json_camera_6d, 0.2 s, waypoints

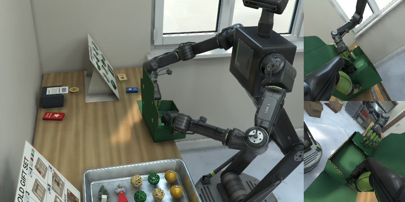R 15 39 1797, -9 86 50, 25 50 -83, 0, tips 16 38 124, 21 51 125, 4 50 125, -12 48 121, -27 50 108. L 98 126 1617, -11 61 78, 22 78 -58, 41, tips 15 -20 125, 22 -76 125, 3 -76 125, -13 -76 122, -27 -79 109. Base. Camera 1791, 2 -86 -51
{"right": {"position": [0.015, 0.039, 1.797], "rotation": [0.964, -0.048, 0.263, 0.251, 0.504, -0.827], "gripper": 0.000, "thumb": [0.016, 0.038, 0.124], "index": [0.021, 0.051, 0.125], "middle": [0.004, 0.050, 0.125], "ring": [-0.012, 0.048, 0.121], "little": [-0.027, 0.050, 0.108]}, "left": {"position": [0.098, 0.126, 1.617], "rotation": [0.969, -0.110, 0.220, 0.221, 0.781, -0.584], "gripper": 0.041, "thumb": [0.015, -0.020, 0.125], "index": [0.022, -0.076, 0.125], "middle": [0.003, -0.076, 0.125], "ring": [-0.013, -0.076, 0.122], "little": [-0.027, -0.079, 0.109]}, "base": [0.000, 0.000, 0.000]}

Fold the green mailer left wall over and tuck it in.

{"right": {"position": [0.015, 0.038, 1.796], "rotation": [0.965, -0.065, 0.253, 0.251, 0.499, -0.829], "gripper": 0.000, "thumb": [0.014, 0.067, 0.110], "index": [0.018, 0.029, 0.113], "middle": [0.004, 0.045, 0.123], "ring": [-0.012, 0.046, 0.120], "little": [-0.027, 0.050, 0.108]}, "left": {"position": [0.098, 0.126, 1.616], "rotation": [0.969, -0.110, 0.220, 0.222, 0.781, -0.584], "gripper": 0.025, "thumb": [0.015, -0.024, 0.124], "index": [0.022, -0.075, 0.125], "middle": [0.004, -0.074, 0.124], "ring": [-0.013, -0.076, 0.122], "little": [-0.027, -0.079, 0.109]}, "base": [0.000, 0.000, 0.000]}
